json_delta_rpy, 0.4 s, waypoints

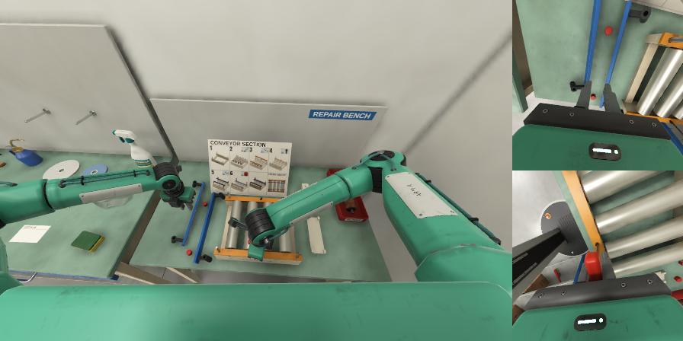R 321 -11 1020, 0 0 -100, 97 -25 0, 15. L 485 289 1032, 1 -1 -100, -7 -100 1, 24. Base. Camera 134 2 1674, 65 -1 -76, -1 -100 0

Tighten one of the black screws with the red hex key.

{"right": {"position": {"x": -0.2, "y": -0.7, "z": -5.1}, "grip": 0.00}, "left": {"position": {"x": 0.0, "y": -0.2, "z": 0.0}}}
